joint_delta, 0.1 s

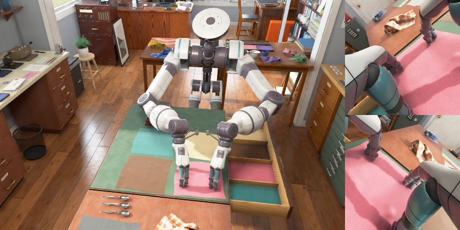R joints 97 21 -53 72 40 -71 28, 980 -78 819, 2 0 -100, 98 18 1, 111, tips 21 -8 153, 30 123 154, 6 124 154. L joints 108 28 -73 74 52 -63 38, 972 87 819, 1 0 -100, -98 17 -1, 111, tips 21 8 153, 29 -123 155, 5 -123 154. Torso joints 326. Base. Camera 1984 13 1849, -83 -12 -55, -14 99 0

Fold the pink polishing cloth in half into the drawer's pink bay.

R499499500497501501499499t500500500i500500500m499499500 L499498500496500501499499t500500500i500500500m500500501 B500500500
